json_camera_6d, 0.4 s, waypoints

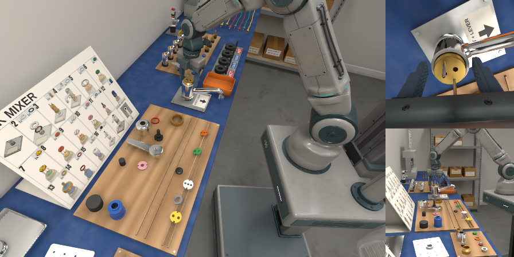R -17 -202 910, -10 66 75, 78 52 -35, 62. Camera 641, 9 -66 -75
{"arm": {"position": [-0.017, -0.202, 0.910], "rotation": [0.617, -0.550, 0.563, 0.781, 0.516, -0.352], "gripper": 0.062}}

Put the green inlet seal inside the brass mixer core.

{"arm": {"position": [-0.016, -0.214, 0.893], "rotation": [0.610, -0.554, 0.566, 0.786, 0.511, -0.347], "gripper": 0.062}}
